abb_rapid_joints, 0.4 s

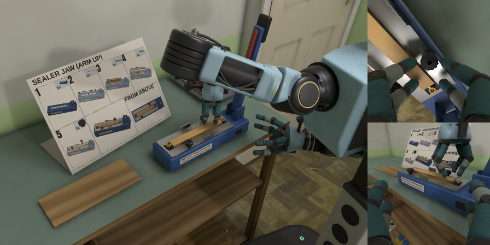R joints -27 12 -67 118 -66 -10 135, 206 196 92, 56 83 -2, 83 -56 1, 112, tips 19 -66 131, 19 66 131, -19 66 131, -19 -66 131. L joints -27 116 14 132 -82 65 26, 352 292 86, 0 0 -100, 92 -40 0, 33, tips 19 24 131, 19 -24 131, -19 -23 131, -19 24 131. Torso joints 649. Base. Camera -430 750 757, 71 -33 -62, -39 -92 4
T_ROB_R: MoveAbsJ [-27.4,11.6,-66.8,118.4,-66.1,-10.1,134.6], vmax, fine, tool0;
T_ROB_R: g_MoveTo 111.7;
T_ROB_R: Set_thumb [18.6,-65.9,131.1];
T_ROB_R: Set_index [18.6,65.7,131.2];
T_ROB_R: Set_middle [-18.6,65.7,131.2];
T_ROB_R: Set_ring [-18.6,-65.8,131.2];
T_ROB_L: MoveAbsJ [-26.9,115.5,14.4,132.0,-82.1,64.6,26.1], vmax, fine, tool0;
T_ROB_L: g_MoveTo 32.6;
T_ROB_L: Set_thumb [18.8,24.4,130.8];
T_ROB_L: Set_index [18.6,-24.3,130.9];
T_ROB_L: Set_middle [-18.6,-23.3,130.6];
T_ROB_L: Set_ring [-18.6,24.0,131.1];
Set_torso [648.6];
Set_base [0.0,0.0,0.0];

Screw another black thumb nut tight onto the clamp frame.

T_ROB_R: MoveAbsJ [-27.3,11.6,-66.9,118.4,-66.0,-10.1,134.6], vmax, fine, tool0;
T_ROB_R: Set_thumb [18.6,-65.8,131.2];
T_ROB_R: Set_ring [-18.6,-65.7,131.2];
T_ROB_L: MoveAbsJ [-29.0,120.4,15.3,128.8,-78.4,61.1,69.1], vmax, fine, tool0;
T_ROB_L: g_MoveTo 32.8;
T_ROB_L: Set_thumb [18.8,25.0,131.3];
T_ROB_L: Set_index [18.6,-24.8,131.1];
T_ROB_L: Set_middle [-18.6,-23.6,130.7];
T_ROB_L: Set_ring [-18.6,23.3,130.3];
Set_base [-0.1,0.0,0.0];
